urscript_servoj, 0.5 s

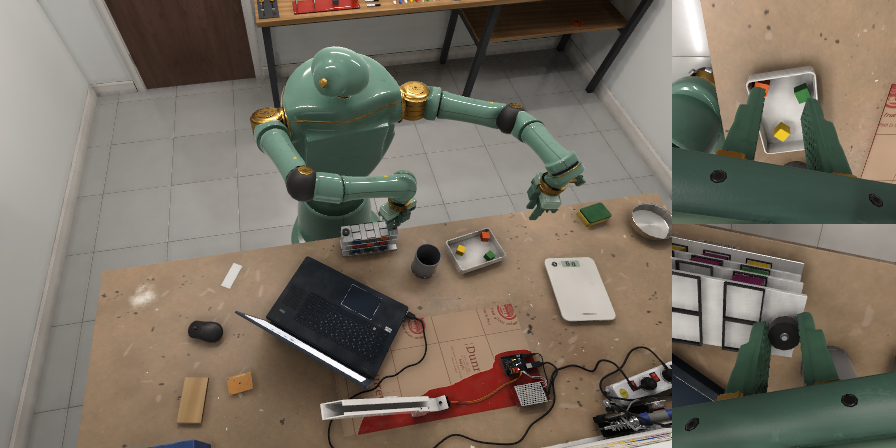R joints 119 -4 -104 90 -101 90 -134, 435 89 881, 0 0 -100, -31 95 0, 23. L joints 107 62 -73 73 139 -139 -44, 553 484 980, 0 0 -100, 95 -30 0, 31. Torso joints 208. Base. Camera 1082 -277 2036, -51 13 -85, 25 97 0
servoj([2.0771, -0.0732, -1.8205, 1.5755, -1.7700, 1.5647, -2.3374]) # right
rq_move(201) # right
servoj([1.8641, 1.0884, -1.2808, 1.2824, 2.4226, -2.4245, -0.7603]) # left
rq_move(184) # left
set_torso([0.208])
set_base([0.000, 0.000, 0.0000])

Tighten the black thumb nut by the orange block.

servoj([2.0176, -0.0627, -1.7577, 1.5681, -1.8655, 1.6501, -1.2564]) # right
rq_move(255) # right
servoj([1.8657, 1.0883, -1.2816, 1.2831, 2.4240, -2.4258, -0.7584]) # left
set_base([0.000, 0.000, 0.0003])
